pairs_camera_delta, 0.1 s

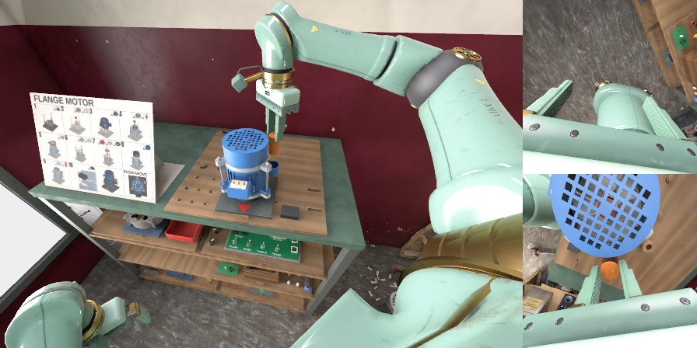R 35 -106 494, 1 74 67, -50 -58 64, 29. L -334 377 441, 0 74 68, 83 -38 41, 110. Base. Head -34 43. Camera 1325, 0 -74 -68

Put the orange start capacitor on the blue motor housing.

R: position x=+0 y=+13 z=+13 rotation rx=+0.1 ry=-0.2 rz=+0.1 grip=-11 | L: position x=+0 y=+0 z=+0 rotation rx=+0.0 ry=+0.0 rz=+0.0 | base forward=+0 left=+0 turn_left=+0.0
